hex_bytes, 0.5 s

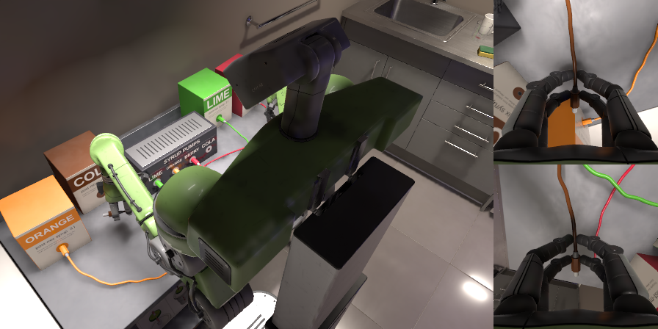R 157 919 1095, 0 100 -1, -91 1 41, 2, tips 19 -10 147, 18 8 147, -18 13 145, -18 -14 145. L -339 910 642, -4 100 -3, 33 -2 -94, 2, tips 19 8 148, 18 -10 147, -18 -14 146, -18 13 146. Base. Camera 1025, 3 73 68, 100 -4 0

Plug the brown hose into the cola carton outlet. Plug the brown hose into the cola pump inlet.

9C1AB56B18268043ACFFF80080080080080080080080080080080080073A67D71D7FF82BC0FFFF800800800800800800800800800800800800800800800
